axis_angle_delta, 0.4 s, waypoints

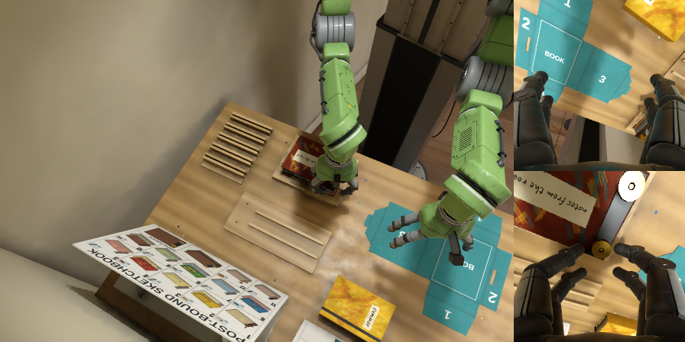R 385 51 69, 0 -1 -100, -60 80 -1, 37, tips 18 -27 147, 18 27 146, -18 26 146, -18 -26 147. L 396 303 168, 0 0 -100, 61 -79 0, 126, tips 18 74 147, 18 -74 147, -18 -74 147, -18 74 147. Base. Camera 779 252 1014, -28 -36 -89, -66 75 -9

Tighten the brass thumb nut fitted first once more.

right position: -0.2 0.1 -0.4; gripper: 3.3; thumb: 0.0 0.2 0.0; index: 0.0 -0.2 0.0; middle: 0.0 -0.2 0.0; ring: 0.0 0.2 0.0
left position: 0.0 0.0 0.0; rotation: -0.86 -0.29 -0.43 0.3; index: 0.0 0.0 0.0; middle: 0.0 0.0 0.0; ring: 0.0 0.0 0.0
base: 0.0 0.0 0.0
